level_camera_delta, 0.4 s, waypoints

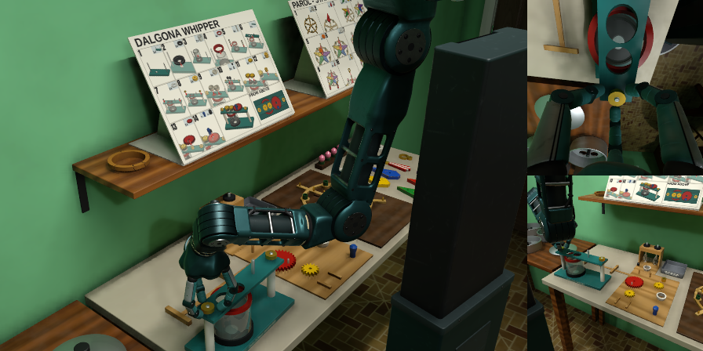R -115 757 901, 0 100 0, 47 0 -88, 37, tips 0 -27 152, 23 13 152, -23 13 152. Base. Camera 1698, 0 45 89, 100 0 0

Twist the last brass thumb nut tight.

R499500500499446500501t500501500i500500500m500500500
